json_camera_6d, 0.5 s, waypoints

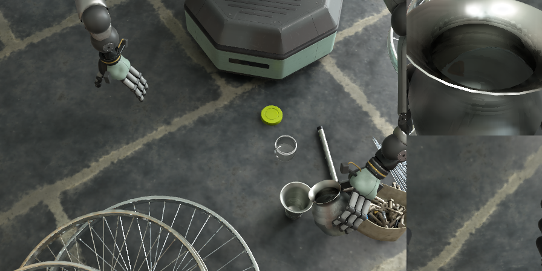R -256 -149 1677, 6 50 87, 97 19 -17, 126, tips 0 -75 145, 23 74 147, 0 74 147, -23 74 147. L 358 204 1462, -60 74 32, -13 -49 86, 112, tips 0 67 145, 23 -57 147, 0 -63 147, -23 -59 147. Camera 1587, -6 -50 -86
{"right": {"position": [-0.256, -0.149, 1.677], "rotation": [0.245, -0.847, 0.472, 0.968, 0.185, -0.170], "gripper": 0.126, "thumb": [0.000, -0.075, 0.145], "index": [0.023, 0.074, 0.147], "middle": [0.000, 0.074, 0.147], "ring": [-0.023, 0.074, 0.147]}, "left": {"position": [0.358, 0.204, 1.462], "rotation": [-0.792, -0.473, -0.386, -0.132, -0.486, 0.864], "gripper": 0.112, "thumb": [0.000, 0.067, 0.145], "index": [0.023, -0.057, 0.147], "middle": [0.000, -0.063, 0.147], "ring": [-0.023, -0.059, 0.147]}}

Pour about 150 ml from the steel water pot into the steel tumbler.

{"right": {"position": [-0.256, -0.149, 1.678], "rotation": [0.245, -0.847, 0.472, 0.968, 0.185, -0.170], "gripper": 0.126, "thumb": [0.000, -0.075, 0.145], "index": [0.023, 0.074, 0.147], "middle": [0.000, 0.074, 0.147], "ring": [-0.023, 0.074, 0.147]}, "left": {"position": [0.359, 0.220, 1.490], "rotation": [-0.888, -0.437, -0.144, -0.006, -0.301, 0.954], "gripper": 0.097, "thumb": [0.000, 0.036, 0.146], "index": [0.023, -0.041, 0.147], "middle": [0.000, -0.047, 0.148], "ring": [-0.023, -0.042, 0.148]}}
